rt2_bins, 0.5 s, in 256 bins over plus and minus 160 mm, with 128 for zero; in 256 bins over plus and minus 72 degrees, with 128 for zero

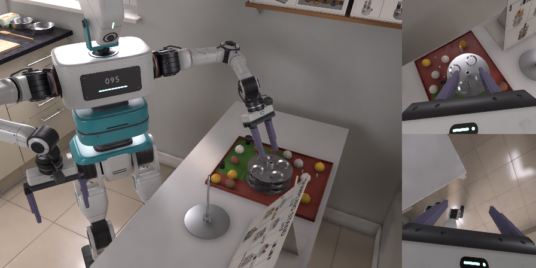R 409 -251 939, 0 0 -100, 1 -100 0, 128. L 410 500 926, 48 12 -87, 25 -97 0, 61. Base. Camera 1292 -236 1758, -74 37 -56, 44 90 2

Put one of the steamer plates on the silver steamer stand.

0 128 128 128 128 128 128 0 130 130 124 128 128 129 148 128 128 128
